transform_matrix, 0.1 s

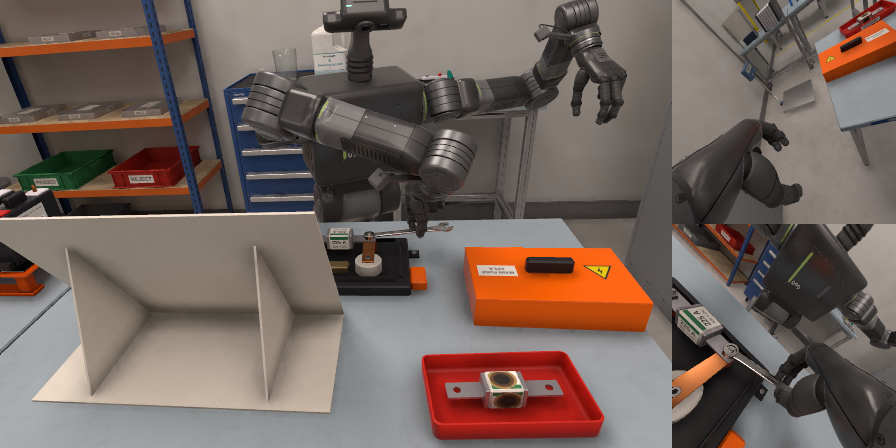R 445 -28 61, -11 6 -99, -97 20 12, 9, tips 15 39 123, 23 62 126, 7 63 126, -10 43 56, -22 42 50. L 335 443 192, 0 0 -100, -100 0 0, 58, tips 15 -10 124, 24 -83 125, 7 -83 125, -10 -41 66, -21 -39 59. Base. Camera 1111 -360 467, -86 22 -46, 28 96 -8
right matrix: -0.205 -0.972 -0.114 0.445 -0.978 0.199 0.060 -0.028 -0.036 0.124 -0.992 0.061; gripper: 0.009; thumb: 0.015 0.039 0.123; index: 0.023 0.062 0.126; middle: 0.007 0.063 0.126; ring: -0.010 0.043 0.056; little: -0.022 0.042 0.050
left matrix: 0.002 -1.000 0.000 0.335 -1.000 -0.002 -0.003 0.443 0.003 0.000 -1.000 0.192; gripper: 0.058; thumb: 0.015 -0.010 0.124; index: 0.024 -0.083 0.125; middle: 0.007 -0.083 0.125; ring: -0.010 -0.041 0.066; little: -0.021 -0.039 0.059
base: 0.000 0.000 0.000

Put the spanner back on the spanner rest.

right matrix: -0.170 -0.981 -0.091 0.442 -0.985 0.166 0.051 -0.028 -0.035 0.099 -0.995 0.061; gripper: 0.000; thumb: 0.017 0.055 0.116; index: 0.022 0.052 0.122; middle: 0.006 0.051 0.121; little: -0.021 0.041 0.051
left matrix: 0.003 -1.000 0.000 0.335 -1.000 -0.003 -0.002 0.443 0.002 0.000 -1.000 0.192; gripper: 0.059; thumb: 0.016 -0.010 0.124; index: 0.024 -0.084 0.125
